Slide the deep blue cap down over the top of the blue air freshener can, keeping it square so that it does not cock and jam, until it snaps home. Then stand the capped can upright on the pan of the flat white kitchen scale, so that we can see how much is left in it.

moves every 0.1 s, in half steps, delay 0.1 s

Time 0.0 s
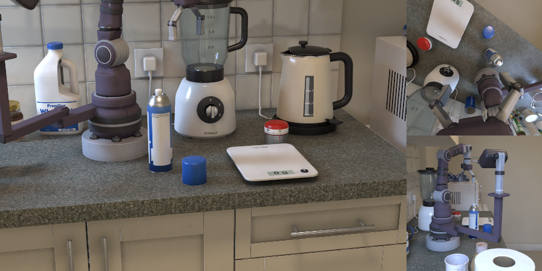C518 R488567630500600500444500417092e445531649

hold
R502502491500502500500
R504508480498508499500
R506514465497512497500
R508520456495516497500
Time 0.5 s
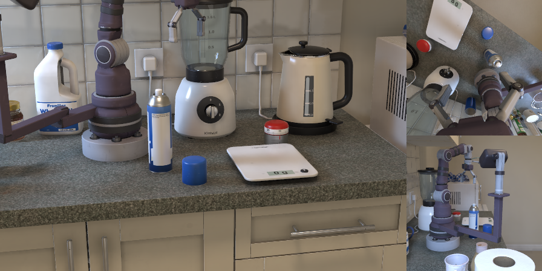C518 R488568627501600499441500419092e446531649

R509524447495520497500
R511530445494524495500
R510534443493526496500
R510540443492528494500
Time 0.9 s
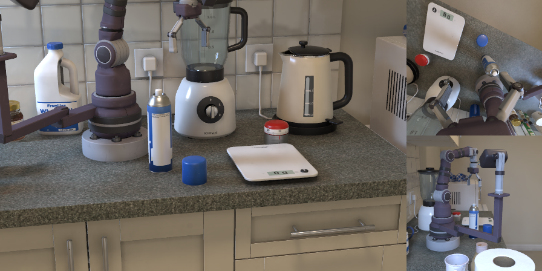C518 R490573618503600496430499428092e449532646

R508546443490530495500e532508495
R507552446490532495500
R506558450490532495500
R505562455490534495500
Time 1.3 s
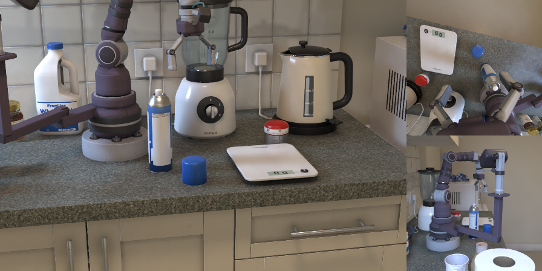C518 R491582608504599490418498442092e455533645

R503566460490534495500
R502570464490534495500
R501574468490534495500
R498574473490534495500
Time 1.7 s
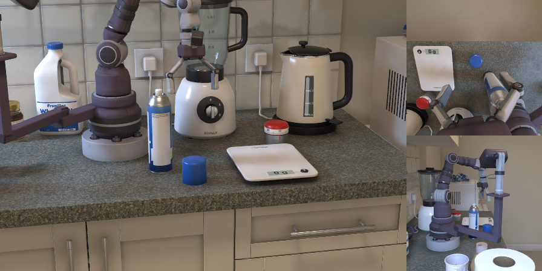C518 R491594602504599484408498461092e460535644

R498572480490532495500
R498570488490532495500
R498568492493526496500
R498566494494520495500
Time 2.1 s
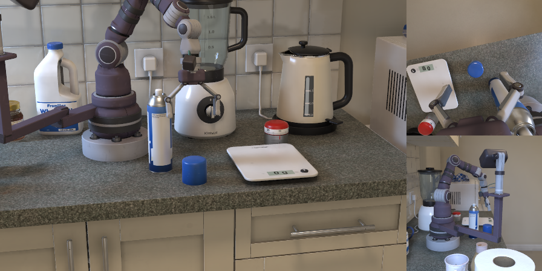C518 R491607599504597478402499479092e465538643

R499562496495512497500
R498556499498506499500
R498548501
R499540502
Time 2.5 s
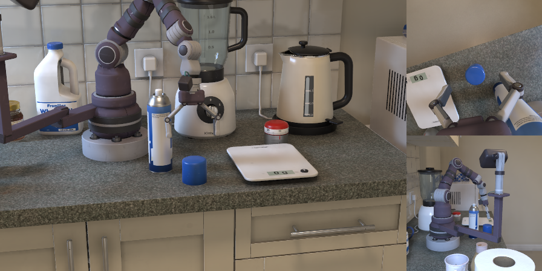C518 R491617598503597476401500485092e470542641

R501528502
hold
hold
hold
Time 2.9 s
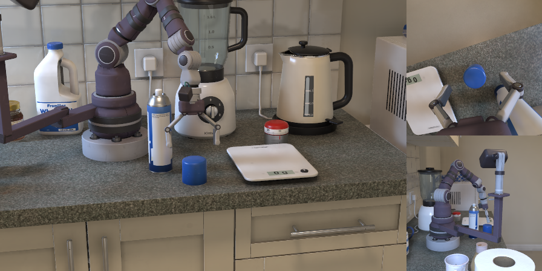C518 R491621599504597476401500485092e472544641

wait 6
R500506500
R500510500500500500495
R500518500
R501522502500500500491
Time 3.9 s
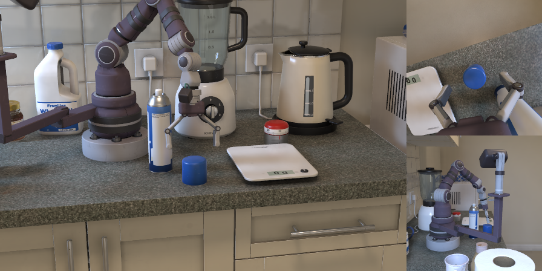C518 R491623598504597476401500485092e472544640

R502528501
R502530501500500500492
R502534501
R502536501500500500495
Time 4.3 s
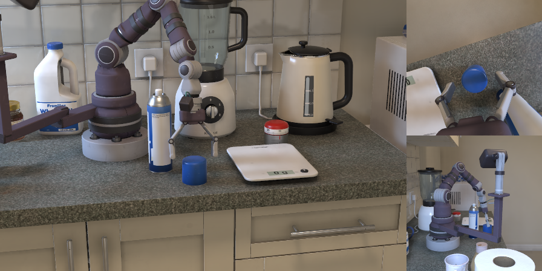C518 R491628599503597476401500485079e475547639

R501536502
R501534502
R499530502
R501524502
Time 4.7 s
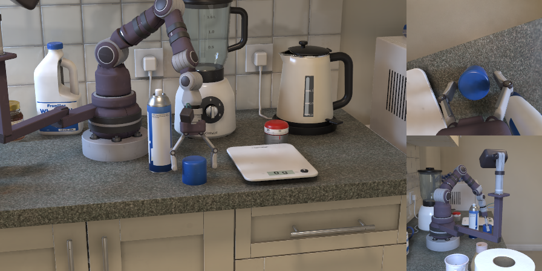C518 R491634599503597476401499485075e478551638

R500516500
hold
hold
R498500501500500500460
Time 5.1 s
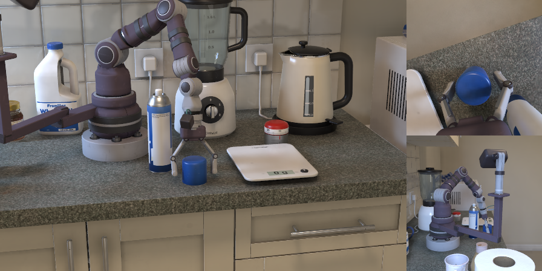C518 R491636599503597476401500485076e478553637

R498500501500500500460
R500500500500500500460
hold
R500500500500500500460
R500500500500500500460
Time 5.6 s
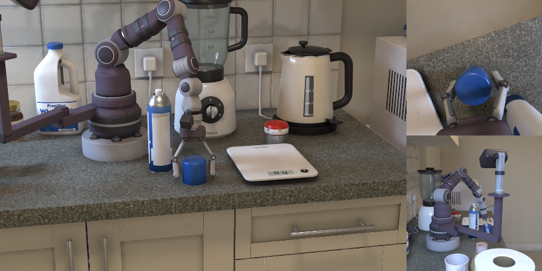C518 R491636599503597476401500485059e478553637

R500500500500500500490
R500500500500500500490
R500500500500500500490
hold
